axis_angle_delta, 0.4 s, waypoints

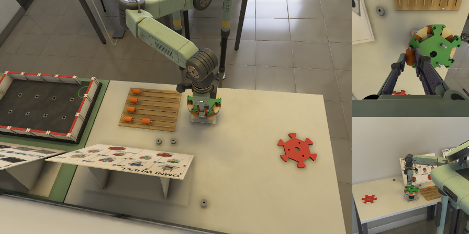R 744 83 129, 0 0 -100, -100 0 0, 22. Base. Camera 1153 135 838, -45 -18 -88, -17 98 -12

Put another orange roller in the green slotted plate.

position: -0.2 0.0 -0.7; gripper: 0.0
